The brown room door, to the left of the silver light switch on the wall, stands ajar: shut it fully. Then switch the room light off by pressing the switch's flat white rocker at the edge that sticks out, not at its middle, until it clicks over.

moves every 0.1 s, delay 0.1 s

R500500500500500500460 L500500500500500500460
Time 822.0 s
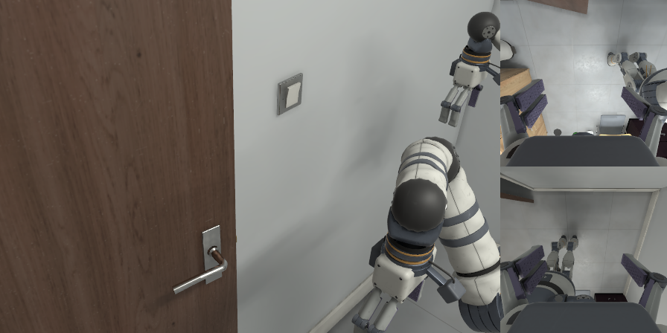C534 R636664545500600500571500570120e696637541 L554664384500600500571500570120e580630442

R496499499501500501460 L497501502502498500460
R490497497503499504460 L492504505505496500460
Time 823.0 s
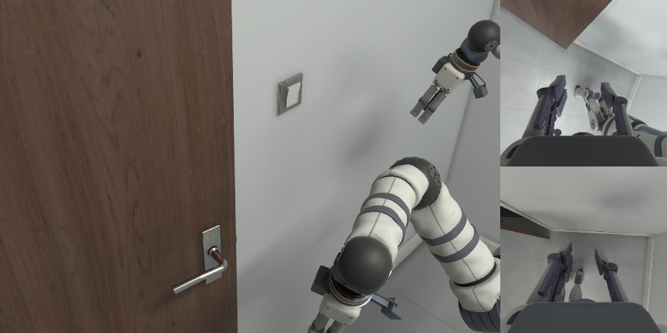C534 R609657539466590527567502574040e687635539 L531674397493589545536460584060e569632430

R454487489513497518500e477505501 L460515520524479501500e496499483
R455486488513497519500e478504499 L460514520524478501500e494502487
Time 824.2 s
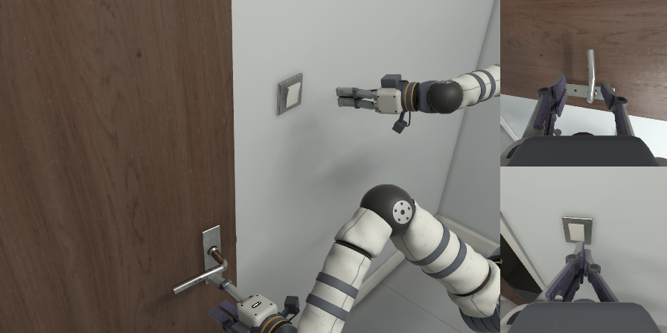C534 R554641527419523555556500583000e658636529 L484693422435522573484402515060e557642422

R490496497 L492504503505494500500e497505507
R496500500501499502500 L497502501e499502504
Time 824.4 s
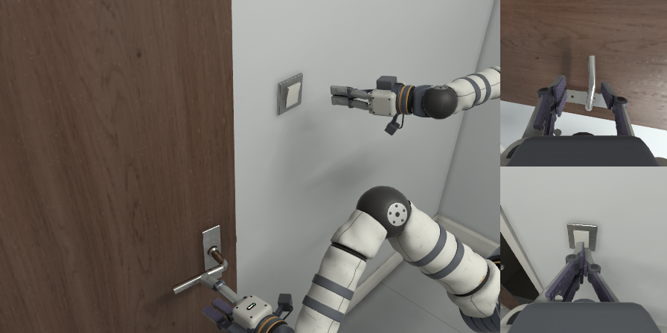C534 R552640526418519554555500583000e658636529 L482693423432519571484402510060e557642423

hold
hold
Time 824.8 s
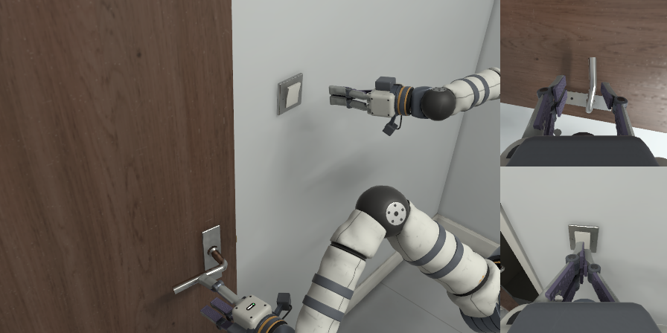C534 R552640526418518554555500584000e657637529 L482694423431518570483402509060e556643424

hold
L496497502
L490494504500501500482
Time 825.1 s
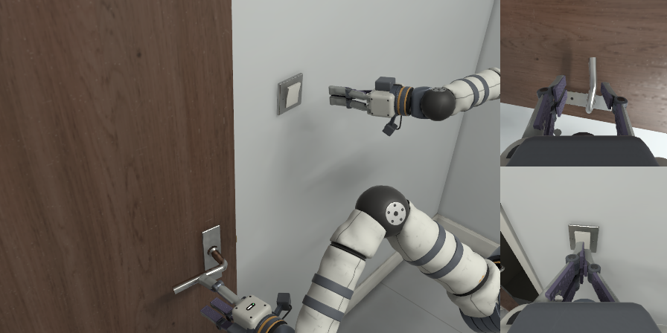C534 R552640526418518554555500584000e657637529 L481694423431519570483402509060e556643424

L485493509500502500500
L481496513
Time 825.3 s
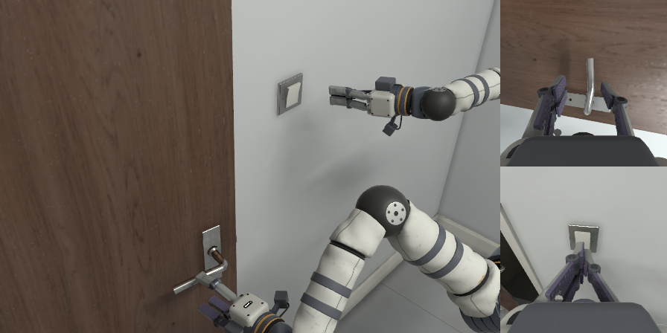C534 R552640526418518554555500584000e657637529 L480692424432518571483402510060e556643424

L481498515500501500500
L484501514
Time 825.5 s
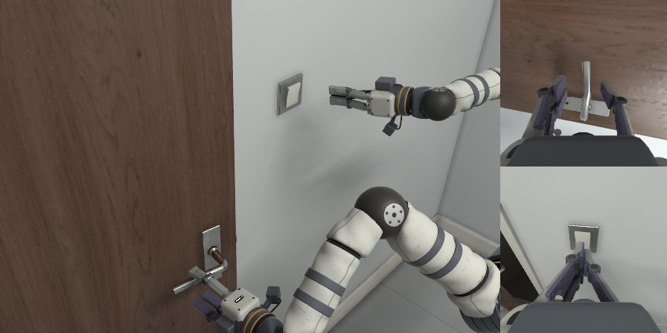C534 R552640526418518554555500584000e657637529 L476691426433519572483402510060e556644424

L490502509
L496501504
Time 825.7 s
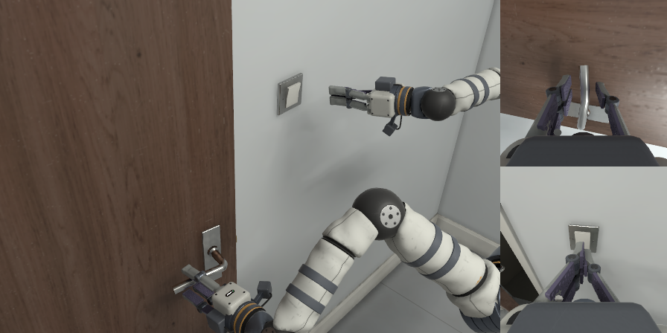C534 R552640526418518554555500584000e657637529 L473691429434519572483402510042e555645425

hold
L500500500500500500460
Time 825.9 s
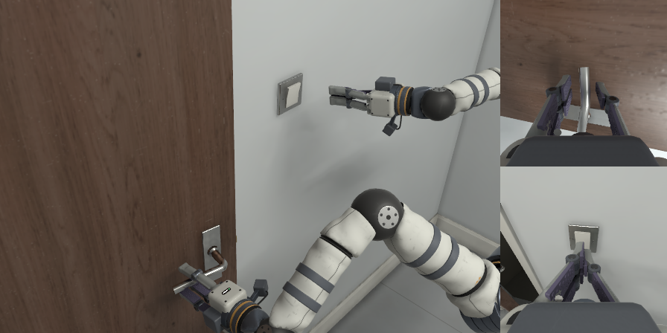C534 R552640526418518554555500584000e657637529 L472692430433519572483402510042e555645425

L500500500500500500460
L500500500500500500469
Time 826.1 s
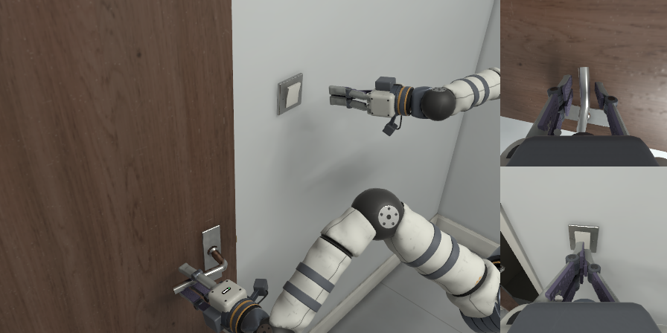C534 R552640526418518554555500584000e657637529 L472692430433519572483402510031e555645425

hold
hold
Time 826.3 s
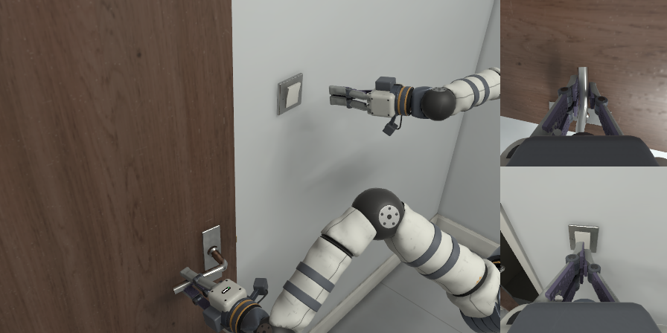C534 R552640526418518554555500584000e657637529 L472691430433519572483402509015e555645425

L500505500502500498500e498503501
L501509500505500493500e496505498
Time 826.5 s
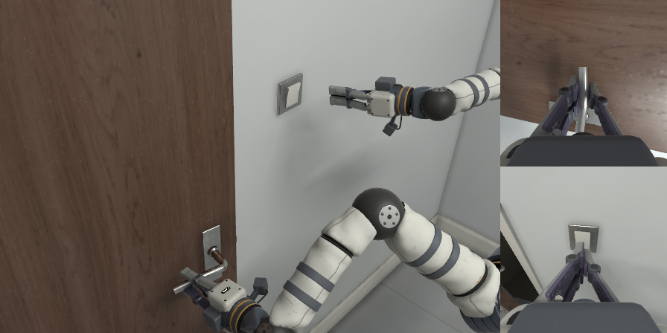C534 R552640526418518554555500584000e657637529 L472691430433519572482402509015e555645425

L500513503509499488500e496505497
L498514508510499486500
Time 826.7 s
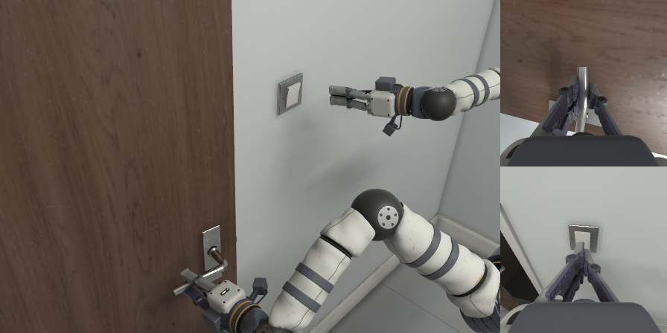C534 R552640526418518554555500584000e657637529 L472692430434519573477403505015e554646425

L494515517510497486500
L490515525510496486500
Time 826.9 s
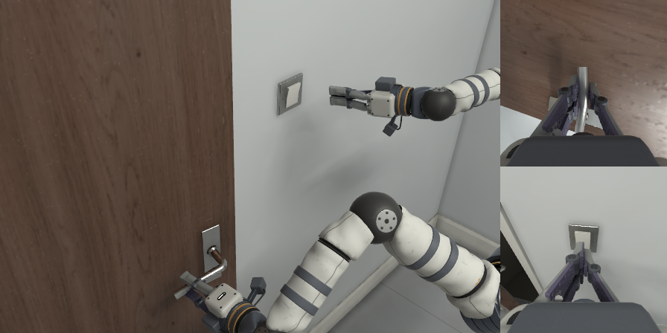C534 R552640526418518554555500584000e657637529 L471695432436521574465407496015e553647424

L485514532511495485500
L482514537511495486500e497509515
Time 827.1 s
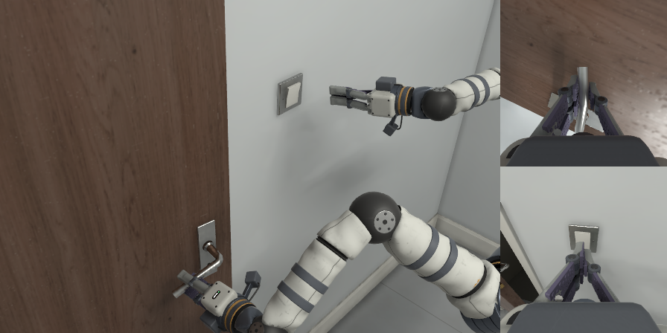C534 R552640526418518554555500584000e657637529 L469697436435522573457410489015e553647425

L481512537509495489500
L480509534506495493500
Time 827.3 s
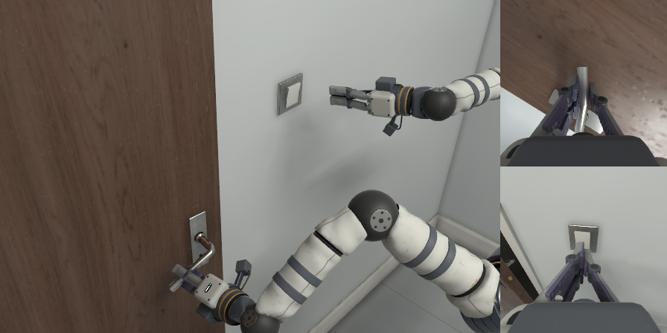C534 R552640526418518554555500584000e657637529 L466700444434523571449416480015e553648428

L483506528503495496500
L486504521501496499500
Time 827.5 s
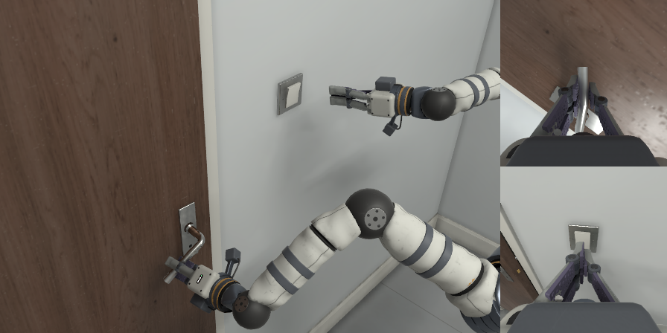C534 R552640526418518554555500584000e657636529 L461701451432524570445421474015e553650431

L491503514500498500500
L494502510499499501500
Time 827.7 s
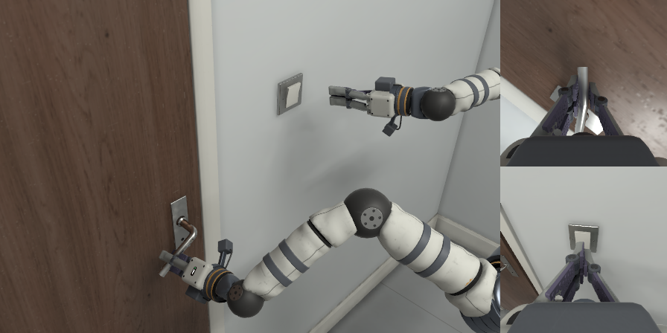C534 R552640526418518554555500584000e657637529 L457701456430524567445422470015e552652434

L496502507499499501500
L497502507
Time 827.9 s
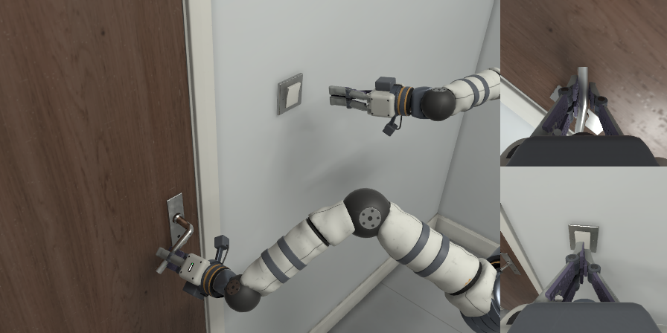C534 R552640526418518554555500584000e657637529 L456701458429524567445422470015e552652434

L497503506
Le500505507
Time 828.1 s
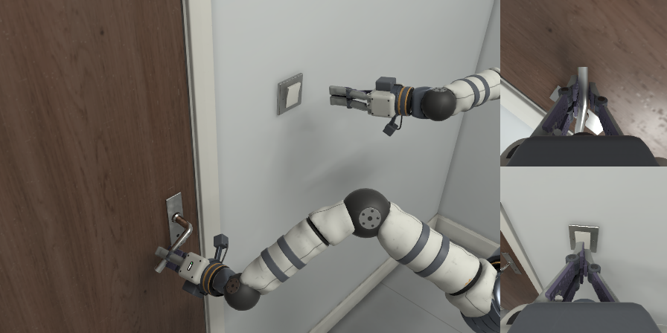C534 R552640525418518554555500584000e657636529 L456701458429524566445422469015e552653435

hold
hold
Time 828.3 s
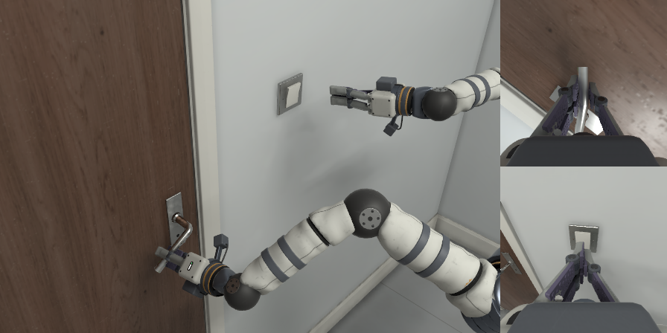C534 R552640525418518554555500584000e657637529 L456701458429524566445422469015e552653435

hold
L495498505494500506500
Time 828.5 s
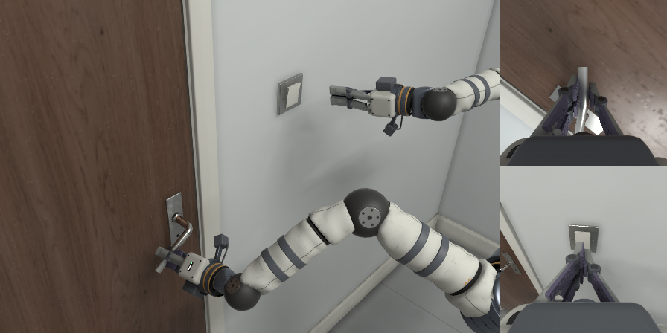C534 R552640525418518554555500584000e657637529 L456701458429524566445422469015e552653436

L494494503488501511500
L493491502485501514500
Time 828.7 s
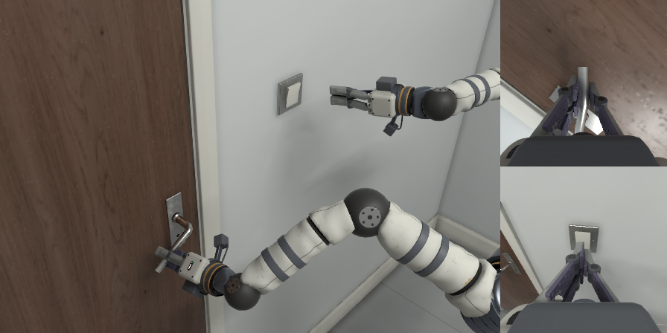C534 R552640525418518554555500584000e657637529 L456701458428524565447420471015e553653436

L493490503485501514500
L494490503486500514500
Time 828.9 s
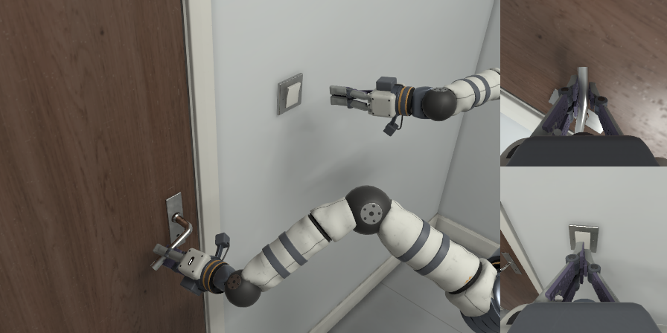C534 R552640525418518554555500584000e657637529 L455698457426523563457411482015e554653439

L495490503486500514500
L496490503485500514500
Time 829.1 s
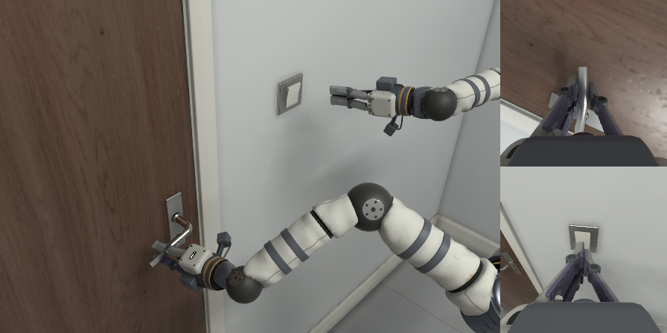C534 R552640525418518554555500584000e657637529 L454695456424521561466406490015e555652440

R498501501 L497490503486500513540
R491502504 L498495503491500508540
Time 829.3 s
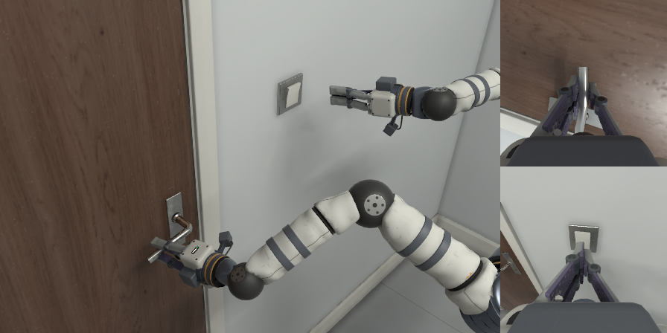C534 R552640526418518554555500584000e657637529 L454693456422520560473404497015e556652441

R482503507 L499499502496500504540
R474504509 L500502501498500501540
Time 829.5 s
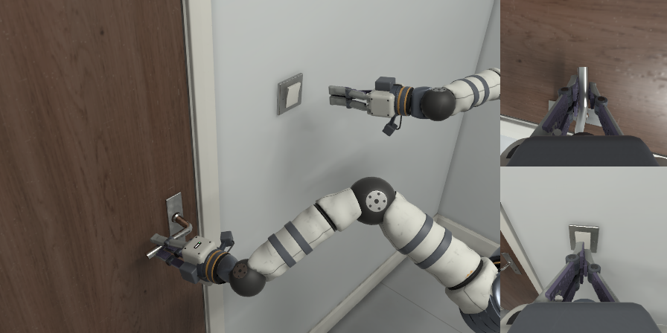C534 R551640526418518554555500584000e656637529 L454692456421519558480402504015e557652443

R470505510 L503501498499500501540
R470505512 L508498494500500500540e504497504
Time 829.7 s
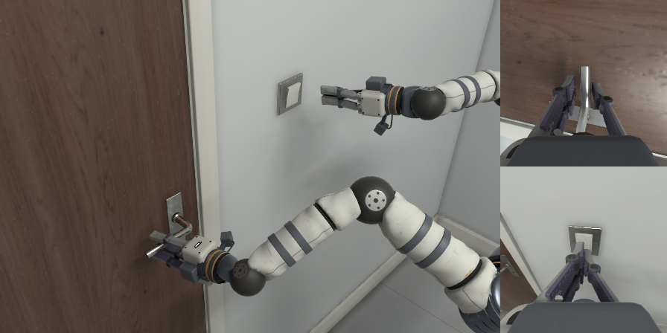C534 R544641529418518554555500583000e650640526 L454692456421519558480402505052e557652443

R473503513501500501500 L514497490500500500540
R477502514 L524495484500500500540
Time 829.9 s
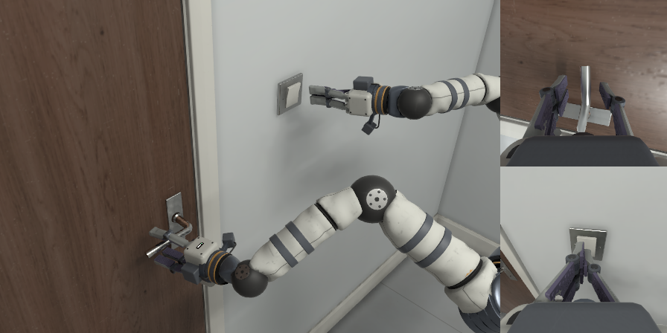C534 R539642531418518554555500583000e648641526 L455692455421519558481402505055e557651444

R482503513 L533494476500500500540
R488500510 L538492472500500500540
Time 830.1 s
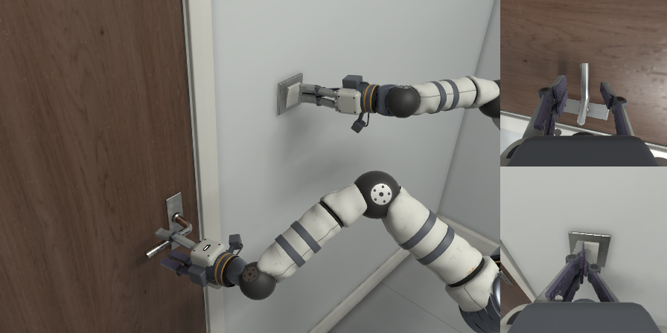C534 R534642534418518554555500583000e645643524 L460691452421519558481402505066e560649444

R490500509 L539492471500501500531
R492500508 L533493477e512485495
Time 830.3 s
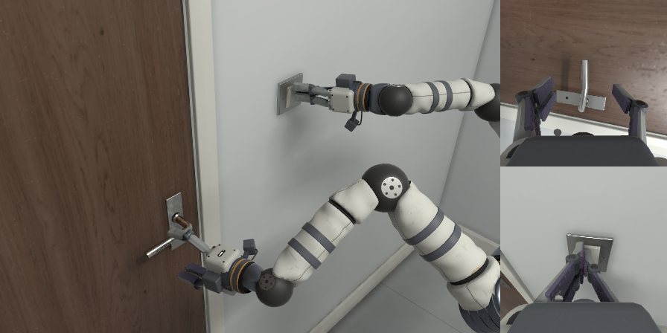C534 R532642536418518554555500583000e643644523 L467689446420518557481402505095e563644443

R494501506 L525495483
R496501504 L513498491
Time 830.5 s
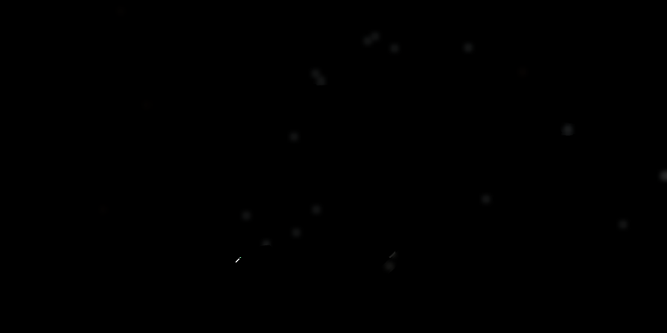C534 R530642537418517554555500583000e641646523 L476687440420518558481402505103e566640442

hold
hold
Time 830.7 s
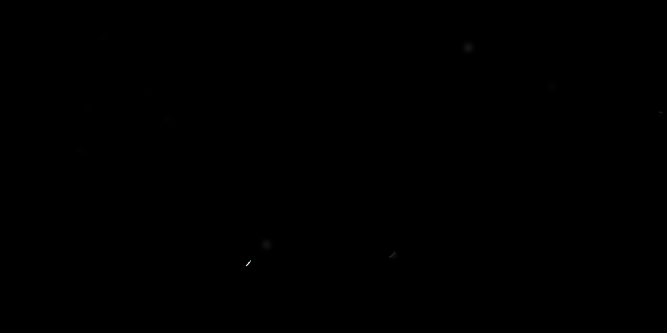C534 R530642538418517554555500584000e641646523 L478686438421518558481402505120e567639441

hold
hold
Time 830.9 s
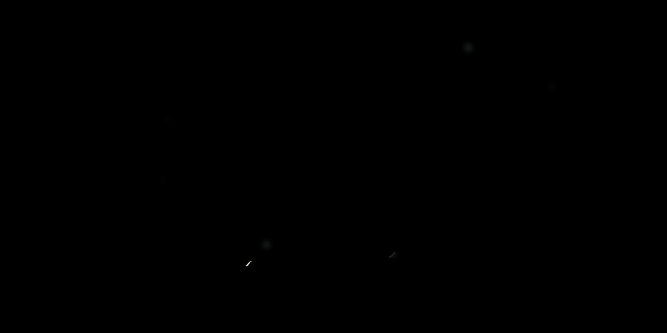C534 R530642538418517554555500584000e641646523 L478687438421518558481402505120e567639441

L499501500
hold
hold
L499501501
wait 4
L498502501
hold
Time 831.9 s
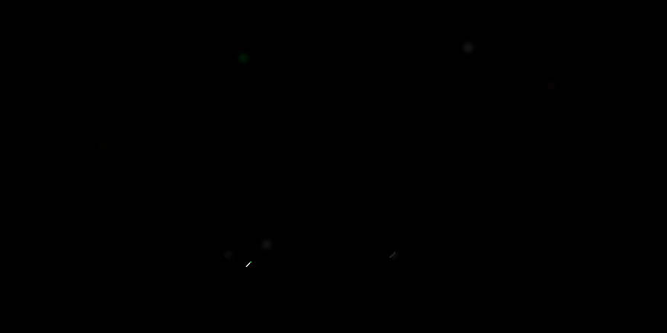C534 R530642538418517554555500584000e641646523 L478687438421518558481402505120e566639441

L498501501
hold
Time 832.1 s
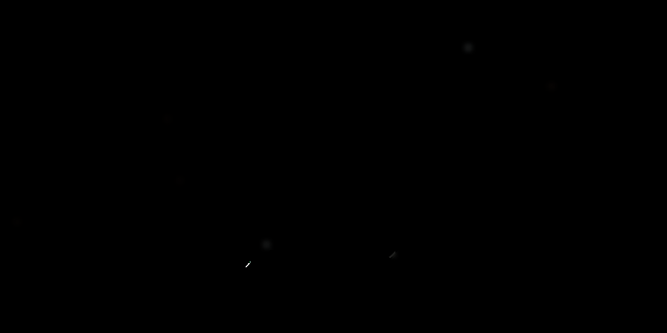C534 R530642538418517554555500584000e641646523 L478687438421518558481402505120e566639441

hold
R503501497 L499501501
R512501489500500500540e510494506
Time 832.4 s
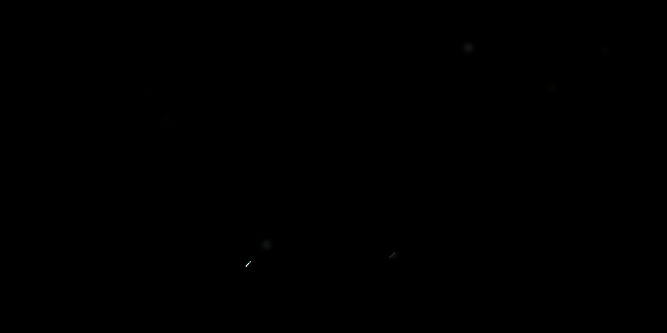C534 R530642537418517554555500584000e642645523 L478687438421518558481402505120e566639441

R528501479500500500540e519488511
R541500474500500500540e526483512
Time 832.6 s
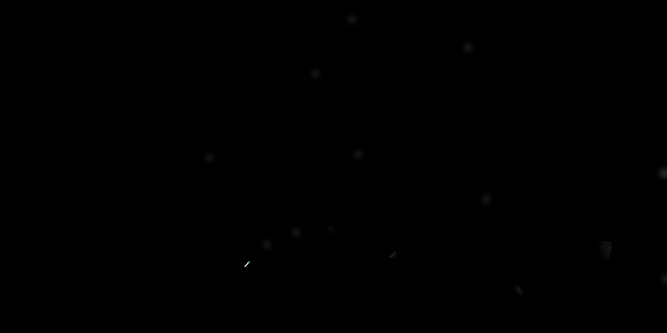C534 R532643536418517554555500584000e643644524 L477687438421519558481402505120e566639441

R547502472500500500540e530482511
R548505473499500499540e529483508
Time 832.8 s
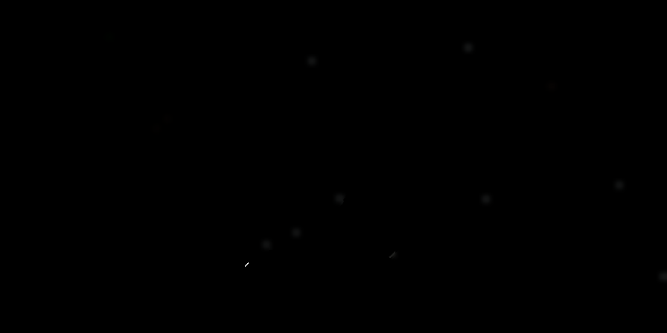C534 R542643529417516554555500584000e652639528 L477687438421518559481402505120e566639441

R543505476499501499540e524486504
R535504481500501499540e516493504
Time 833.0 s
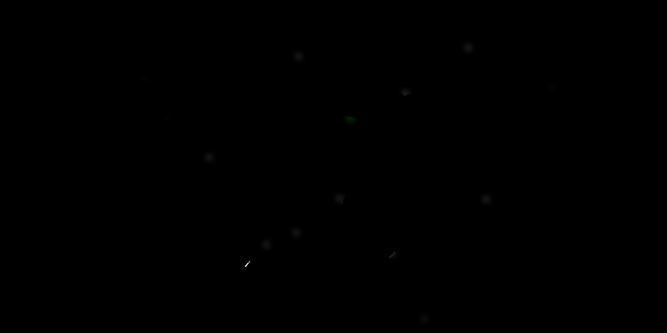C534 R549644524417516554554500584028e655638528 L477687438421518559481402505120e566639441

R520503489500501499540e507499504
R507501497499501499540
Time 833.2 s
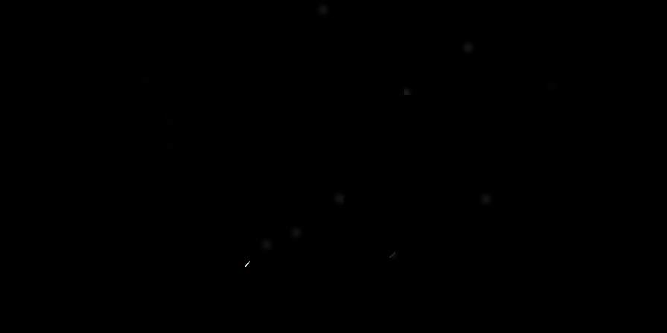C534 R557644520417516554555500584057e659636529 L477687438421518559481402505120e566639441

R501500500499501499540
hold
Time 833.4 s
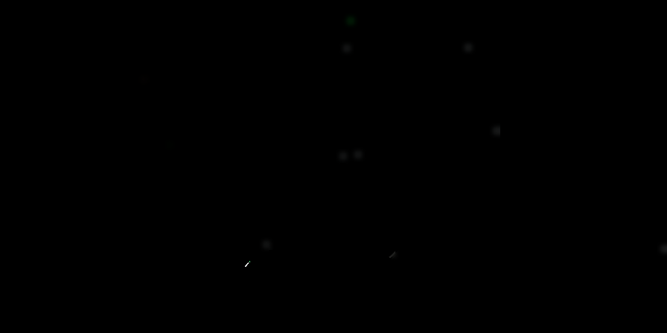C534 R559645519418517554555500583100e659636530 L477687438421518558481402505120e566639441

hold
hold
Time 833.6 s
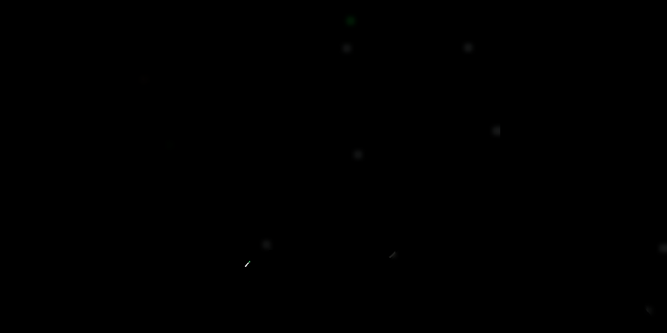C534 R559645519418518554555500583120e659636530 L477687438421518558481402505120e566639441

hold
hold
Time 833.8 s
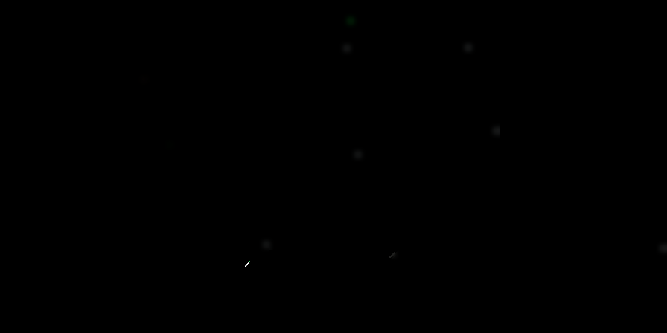C534 R559645519418518554555500583120e659636530 L477687438421518558481402505120e566639441

hold
hold
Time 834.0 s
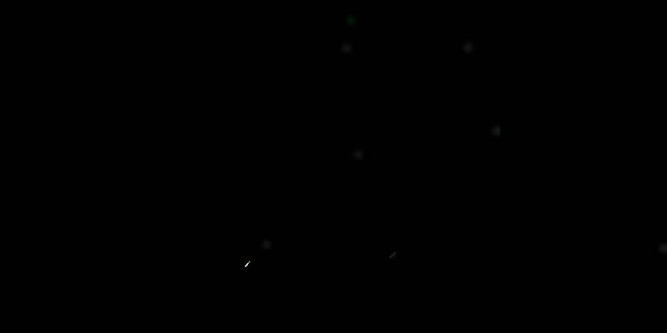C534 R559645519418518554555500583120e659636530 L477687438421518558481402505120e566639441

hold
hold
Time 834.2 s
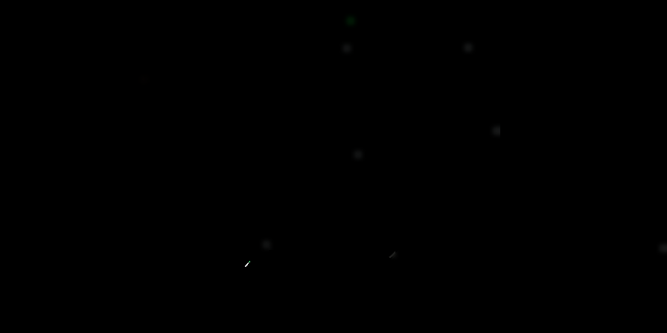C534 R559645519418518554555500583120e659636530 L477687438421518558481402505120e566639441

hold
hold
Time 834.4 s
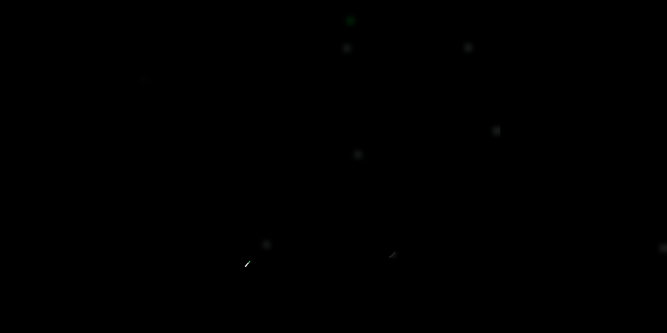C534 R559645519418518554555500583120e659636530 L477687438421518558481402505120e566639441

done
